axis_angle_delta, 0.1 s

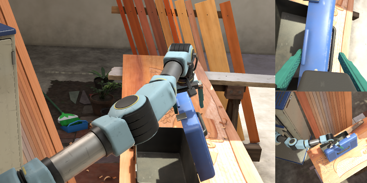R 966 -70 337, 44 9 -90, 70 -66 27, 80. Camera -101 -798 915, 68 62 -38, 69 -72 5

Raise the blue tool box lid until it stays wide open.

position: 2.5 -2.9 0.2; rotation: 0.84 -0.51 -0.18 8.7
